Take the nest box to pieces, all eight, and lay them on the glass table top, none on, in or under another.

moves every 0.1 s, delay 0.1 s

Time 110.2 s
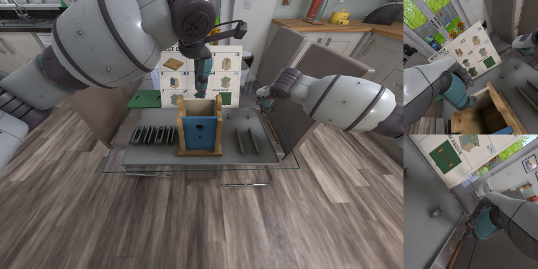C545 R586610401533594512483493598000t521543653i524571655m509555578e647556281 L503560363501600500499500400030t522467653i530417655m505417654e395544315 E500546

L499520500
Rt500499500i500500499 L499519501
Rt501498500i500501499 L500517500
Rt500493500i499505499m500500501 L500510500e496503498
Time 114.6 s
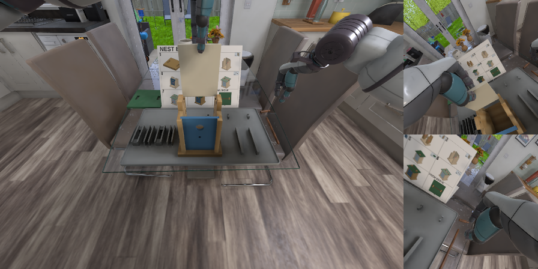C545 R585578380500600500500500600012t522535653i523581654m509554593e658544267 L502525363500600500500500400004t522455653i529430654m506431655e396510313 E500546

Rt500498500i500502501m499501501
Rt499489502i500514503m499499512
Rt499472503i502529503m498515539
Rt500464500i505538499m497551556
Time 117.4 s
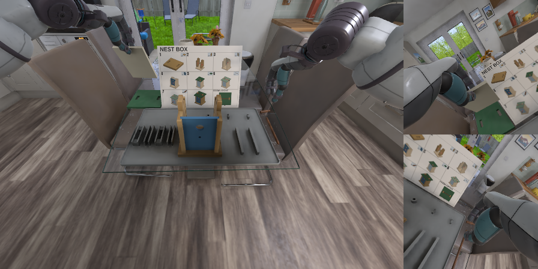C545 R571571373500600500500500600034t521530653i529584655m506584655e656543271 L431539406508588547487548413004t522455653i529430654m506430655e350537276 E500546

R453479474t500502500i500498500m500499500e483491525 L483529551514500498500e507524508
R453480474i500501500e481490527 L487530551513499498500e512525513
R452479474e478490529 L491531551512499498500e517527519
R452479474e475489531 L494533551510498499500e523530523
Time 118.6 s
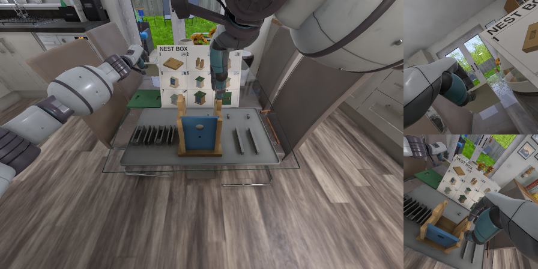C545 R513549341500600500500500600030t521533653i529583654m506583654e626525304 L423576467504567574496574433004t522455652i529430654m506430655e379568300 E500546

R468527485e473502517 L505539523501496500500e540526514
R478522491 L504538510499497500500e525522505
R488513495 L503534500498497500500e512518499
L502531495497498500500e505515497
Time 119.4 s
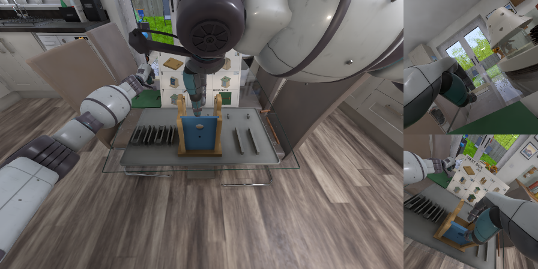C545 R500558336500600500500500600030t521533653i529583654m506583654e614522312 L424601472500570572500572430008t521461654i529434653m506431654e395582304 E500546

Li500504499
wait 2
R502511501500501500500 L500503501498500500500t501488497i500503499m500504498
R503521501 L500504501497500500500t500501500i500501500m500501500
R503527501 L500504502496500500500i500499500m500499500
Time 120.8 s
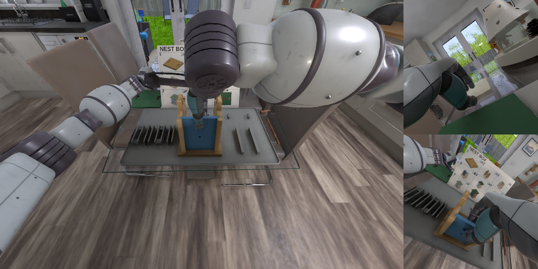C545 R502572336500600500501500600030t521533653i529583654m506583654e616530311 L424605471500575567500567425027t521469653i530422654m506421654e394579305 E500546

L499497493498500500500
hold
L500499499
hold
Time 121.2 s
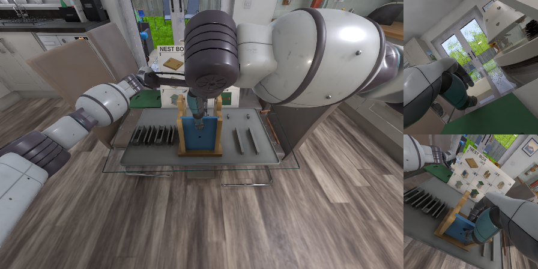C545 R501572336500600500501500600030t521533653i529583654m506583654e616530311 L424604469500576565500565424030t521468654i530417655m506417655e391577304 E500546

hold
hold
Rt500503500i500497500m500497500 L500491495499501500500
Rt500505500i500496500m500495500 L499482488497501500500
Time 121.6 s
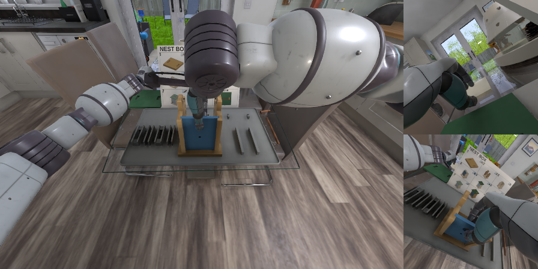C545 R501572336500600500501500600030t521533653i529583654m506583654e616530311 L424604469500576564500564424030t521468654i530417655m506417655e391577304 E500546

Ri500495500m500495500 L497468479494503500500
Rt500504500i500495500m500495500 L496462472490505500500
Rt500504500i500495500m500495500 L494455468488507501500e459443488
Rt500504500i500495500m500495500 L494457466486509501500
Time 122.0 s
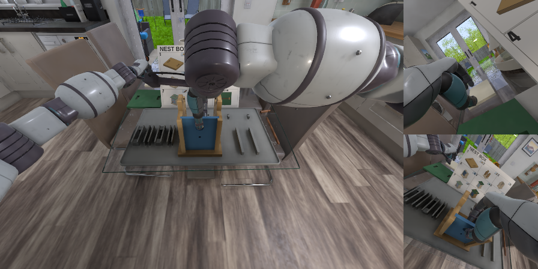C545 R501572336500600500501500600018t522538653i529577655m506577654e616530311 L423592460502582557496558418030t521468654i530417655m506417655e381568301 E500546

Rt500504500i500495500m500495500 L494463470487508500500
Rt500504500i500495500m500495500 L496472478490506500500
Rt500504500i500495500m500495500 L499486488494504500500
Rt499500500i500495500m500499500 L499494496
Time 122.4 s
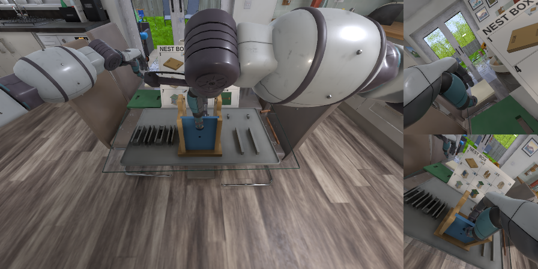C545 R501572336500600500501500600008t522543653i529571655m506571655e616530311 L421579449505589545488546412030t521468654i530417655m506417655e369550297 E500546

Rt500506498i500496499m500498499
Rt501514496i500493497m500496498
Rt502520493i500490495m501494497
Ri500489495
Rt502519494i500488495m501493497
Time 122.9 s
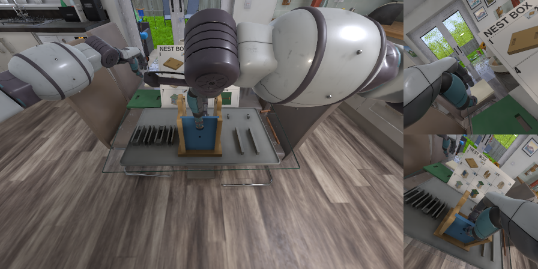C545 R501572336500600500501500600005t522545653i530569654m506570654e616530311 L421578448506590544487544411030t521468654i530417655m506417655e368548296 E500546

Rm500493497
hold
R500495500
R500486500
R500477500
R500471500e498484500
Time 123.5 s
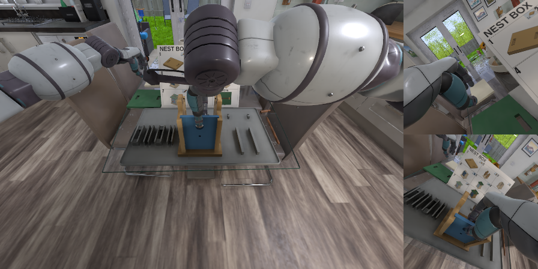C545 R501570336500600500501500600005t522545653i531569654m506570654e616529311 L421578448506590544487544411030t521468654i530417655m506417655e368548296 E500546

R500466500e497480500
R500457500e499462496
R500452500e500452494
R500448500e500455492
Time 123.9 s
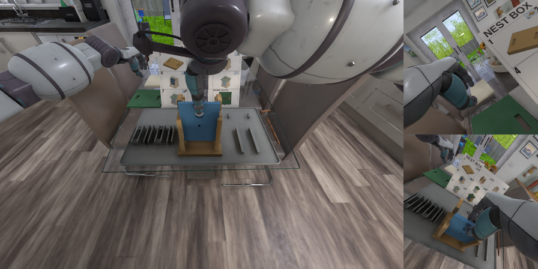C545 R501556336500600500501500600005t522545653i531569654m506570654e615520310 L421578448506590544487544411030t521468654i530417655m506417655e368548296 E500546

R500449499e497466494
R500450500e499458489
R500456501e499460488
R500463500e498471491
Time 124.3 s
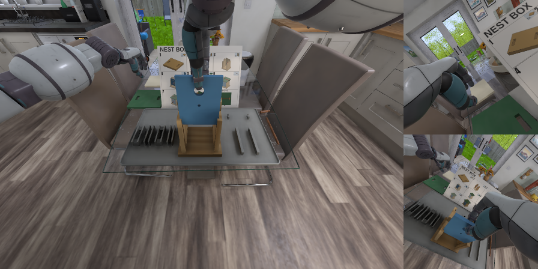C545 R501536336500600500501500600005t522545653i531569654m506570654e615504307 L421579448506590544487544411030t521468654i530417655m506417655e368548296 E500546

R500476499e498486496
R500489500
hold
hold
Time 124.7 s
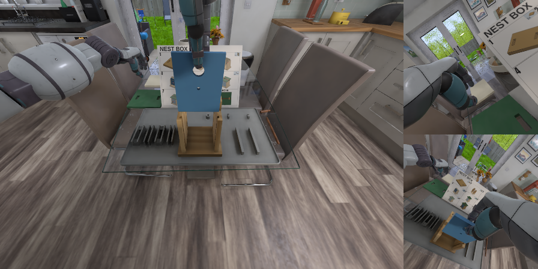C545 R501525336500600500501500600005t522545653i531569654m506570654e614495305 L421578448506590544487544411030t521468654i530417655m506417655e368548296 E500546

hold
R513500501 Li500499500m500499500
R528500501501499500500 Lt501503500i500496500m500497500
R546500502503498500500
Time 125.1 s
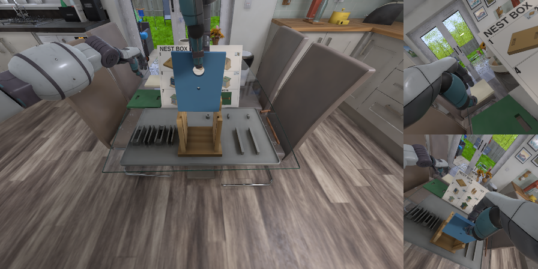C545 R503526336500600500501500600005t522545653i531569654m506570655e615496304 L421578448506590544487544411031t521468654i530417655m506416655e369548296 E500546

R555500502503498500500e551516468
R559500503503498501500e553517461 Lt500501500
R559499503503497501500e553520457
R559500504504497500500e550522455
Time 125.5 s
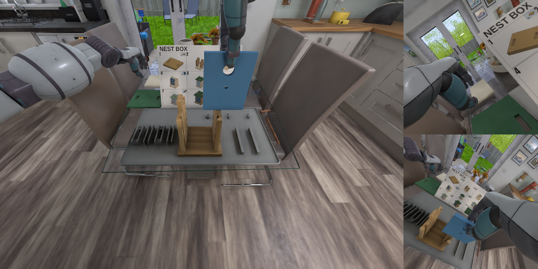C545 R522526337500600504498496600005t522545653i531569654m506570654e634502292 L421578448506590544487544411037t522471654i530413655m506414655e368548296 E500546

R558501508504498500500e546522454 L500499498
R554504516505498500500e538523458 L499495488499503501500
R549506526507497501500e532524461 L498489475498507502500
R539508538509497501500e523522471 L496480461497512503500
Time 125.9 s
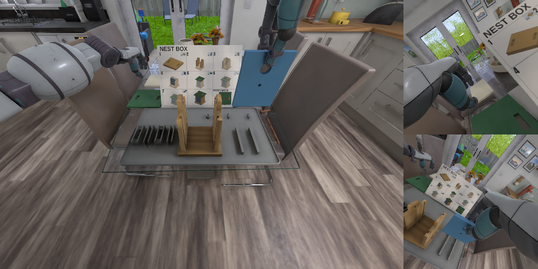C545 R545526341499599510494490599005t522545653i531569654m506570654e652511274 L421578446506590543486544411037t522471654i530413655m506414655e367548295 E500546

R530510545510498501500e515521482 L496477451496515504500
R523512550511498501500e509519490 L497474446496516504500
R520513553512498501500e506518494 L499476445495517504500
R519513554512498502500e504516496 L505476446494518504500
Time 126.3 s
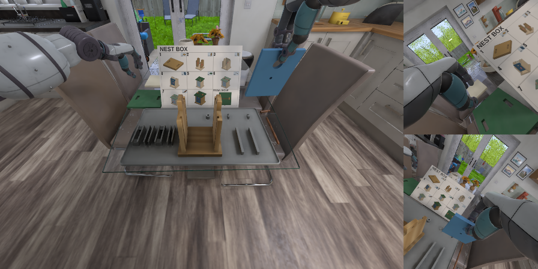C545 R559530358497597522491478597005t522545653i531569654m506570654e659520266 L420570429508592539468539414037t522471654i530413655m506414655e356542284 E500546

R519513553512498502500 L511476446494519504500
R519513553512498502500 L519478447494520504500
R518514553512498502500 L524481449494520505500
R518514554512498502500e498515505 L532483453494520505500
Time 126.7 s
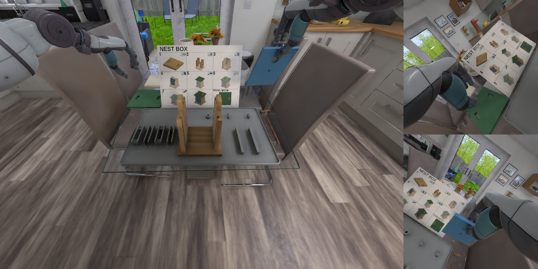C545 R567535380495593536489463592005t522545653i531569654m506570654e660526265 L424561407511594531445532423037t522471654i530413655m506414655e348537274 E500546

R518514554512498502500e497512506 L537486456494520505500
R518515554512498502500e496514508 L541488458494520504500
R516516553512498502500e493517512 L543488459494520505500e507491511
R514519554511499502500e490518516 L544489460494520505500e510491516
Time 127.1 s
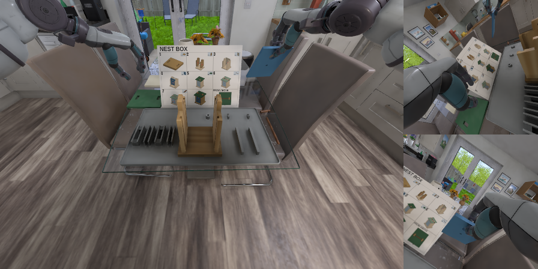C545 R575540401492587549487450586005t522545653i531569654m506570655e659531268 L438555388511597522424522439037t522471654i530413655m506414655e348535273 E500546

R511520554511500502500e487519520 L545488460494520505500e512491517
R508524553510501501500e484522523 L544489460494519505500e514493519
R505526553509502501500e480524526 L545489459494519505500e516492522
R503529552508503501500e477526528 L545490459494520505500e518492523
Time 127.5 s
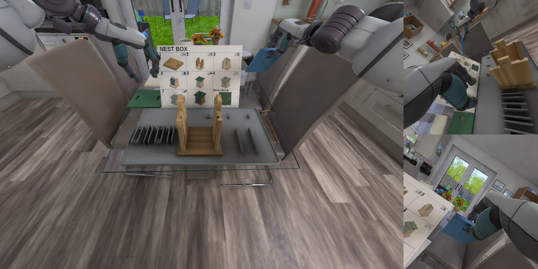C545 R581548423490579560487439578005t522545653i531569654m506570655e654538275 L455551372508599513409513459037t522471654i530413655m506414655e352532279 E500546

R501530552508503501500t503518494e473529529 L546491461494520505500e521492527
R499532550507503501500e470532530 L548495465494519505500e525494529
R497534549506504501500e465535531 L549501469495518504500e529496532
R496535549506505501500e461537531 L542505477496515503500e527498528
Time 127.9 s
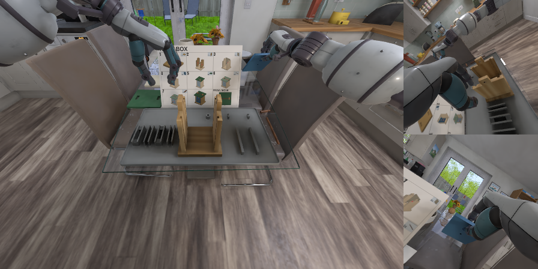C545 R583559443492573567490432573005t522545653i531569654m506570654e644547287 L473547356503600505401504484037t522471654i530413655m506414655e360529289 E500546

R495534550506505501500e456537531 L532506485496511503500
R495535549505505501500e451537531 L517505493498506502500
R494534548505505501500e446536530 L507502498
R494536542504505501500e446535526
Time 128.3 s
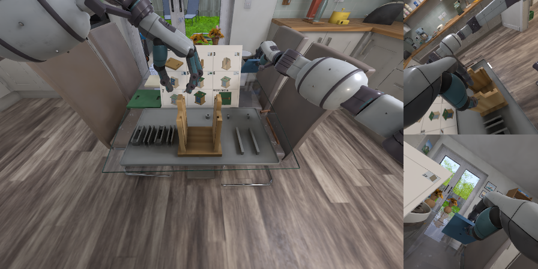C545 R583573463495569572495428569005t522545653i531570654m506570654e628560299 L486549349499600500400499500037t522471654i530413655m506414655e369528298 E500546

R494537533503504500500e449532521
R495538519501504500500e463527512
R497535507499503500500
R497532498498502500500
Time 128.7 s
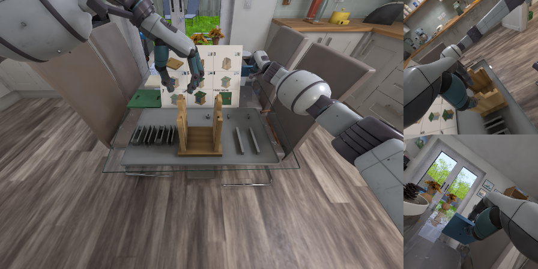C545 R582587476499567574498426567005t522545653i531570654m506570654e610570307 L487550349499600500400499500037t522471654i530413655m506414655e370528298 E500546

R498529495497501500500
R498529494497501500500
R499524495497501500500
R499518497
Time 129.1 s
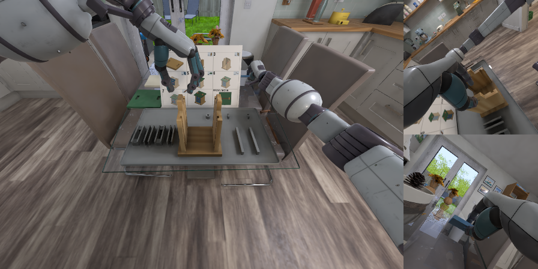C545 R582599475500569572500428569006t523542654i531568654m506569653e608576307 L487549349499600500400499500037t522471654i530413655m506414655e369528298 E500546

Rt502523492i499490497
R499507501497500501500
hold
R500505502
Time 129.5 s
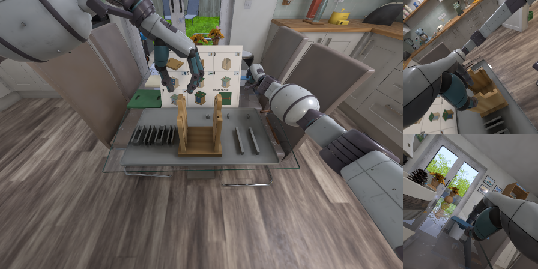C545 R582602474501569572500428569009t523540654i530568654m506570654e608579306 L487549349499600500400499500037t522471654i530413655m506414655e369528298 E500546

hold
hold
hold
L501501502
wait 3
